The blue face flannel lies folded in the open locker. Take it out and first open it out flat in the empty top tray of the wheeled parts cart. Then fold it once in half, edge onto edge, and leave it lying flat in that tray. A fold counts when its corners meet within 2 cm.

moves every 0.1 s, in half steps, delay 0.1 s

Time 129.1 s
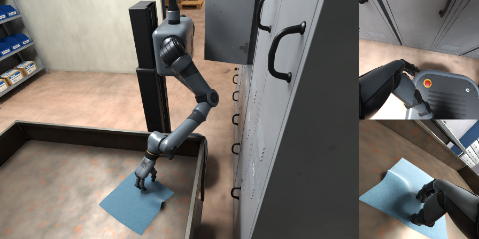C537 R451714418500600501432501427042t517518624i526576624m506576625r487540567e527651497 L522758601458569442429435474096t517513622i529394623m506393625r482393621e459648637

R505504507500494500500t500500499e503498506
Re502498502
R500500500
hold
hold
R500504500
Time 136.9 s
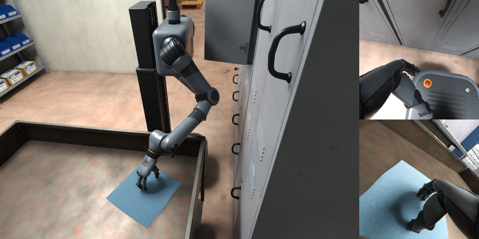C537 R452715420500600500435500424058t517506624i527580625m506581624r487540566e528650499 L522758601458569442429435474096t517513622i529394623m506393625r482393621e459648637

R495508489500500500500t500496499i501508500m500507501r500500502
R490506481t499478501
R485504476t498470501i502517501
R483508476t499478499i501508500
R483508474t500485499i500502500m500502500
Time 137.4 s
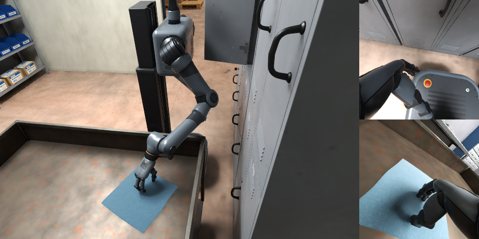C537 R450715416500600500435500424056t517511623i527584625m506583624r487540567e526651496 L522758601458569442429435474096t517513622i529394623m506393625r482393621e459648637

R483506474i500499500m500504501
R485506476t500496500
R488506481t500499500i500501500m500505501
R493506489t500508501i500501500
R495506495t500510501m500505501
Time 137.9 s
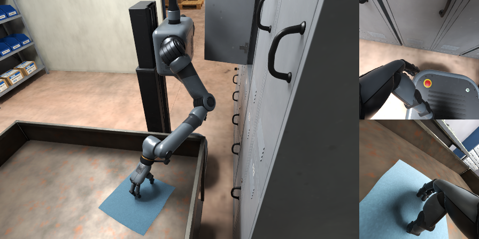C537 R446715410499600500435500424070t516498623i527585625m506583624r487540567e522653490 L522758601458569442429435474096t517513622i529394623m506393625r482393621e459648637

Rt501511501
R500508498t501509500
Rt501508500
hold
hold
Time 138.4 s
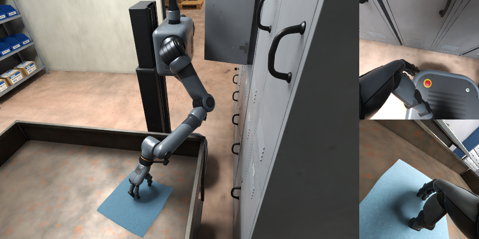C537 R445715409500600500435500424060t517509623i527585625m506587625r487540567e521653489 L522758601457569442429435474096t517513622i529394623m506393625r482393621e459648637

R500506500
R500498500500496498500
R502488502498492498500m500501500
R508486519498486500500t500499500m500499500
R514488537498482502500t500497500m500498500
R519496544498478502500m500498500e512500547
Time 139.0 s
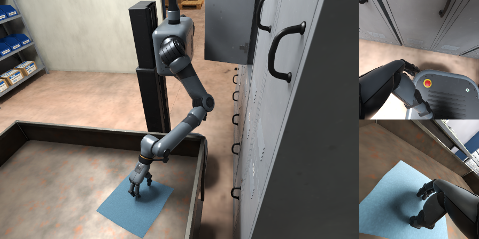C537 R446713411500600500439500421058t517512624i527585625m506588625r487540567e521654492 L522757601458569442429435474096t517513622i529394623m506393625r482393621e459648637

R519502540498478500500t500497500e516494534
R511506523498486500500e514494512
R503506508e509494495
hold
hold
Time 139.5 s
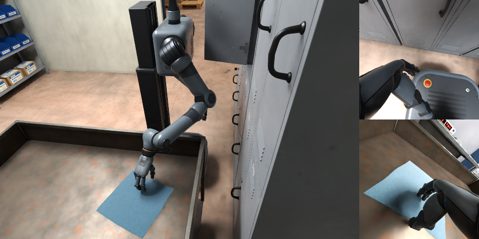C537 R449714419499600498452498413061t517508624i527585625m506586625r487540567e524653499 L522758601458569442429435474096t517513622i529394623m506393625r482393621e459648637

hold
hold
R498504498502502500500
R496506497
R496506497
R498508498
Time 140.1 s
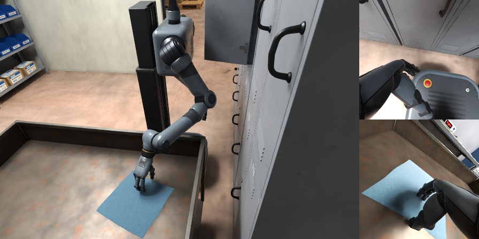C537 R449715418499600499451499413061t517508624i527585625m506586625r487540567e524653498 L522758601458569442429435474096t517513622i529394623m506393625r482393621e459648637

R500508498
R500508500
R500500500
Rt500501500
hold
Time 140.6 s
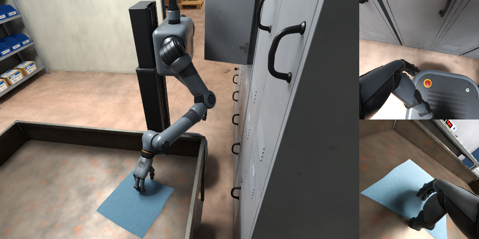C537 R449715418500600499451499413061t517508623i527585625m506586625r487540567e523653498 L522758601458569442429435474096t517513622i529394623m506393625r482393621e459648637

hold
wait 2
R502502500
R502504500
R500506500
R500508500
